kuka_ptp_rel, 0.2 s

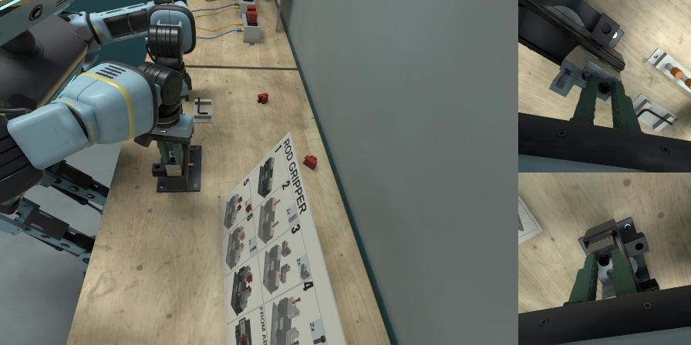R joints 157 28 -113 107 -61 78 161, 461 -112 140, 0 0 -100, -100 4 0, 19. L joints 131 24 -81 107 -77 99 -67, 439 59 139, 1 0 -100, -47 88 -1, 19. Torso joints 357. Base. Camera 644 -619 694, 5 65 -75, 100 3 9

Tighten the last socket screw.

R: PTP_REL {A1 -3.07, A2 0.94, A3 3.92, A4 -0.01, A5 -2.41, A6 2.79, A7 -22.26}
L: PTP_REL {A1 1.31, A2 0.05, A3 -1.40, A4 -0.15, A5 0.84, A6 -0.99, A7 23.95}
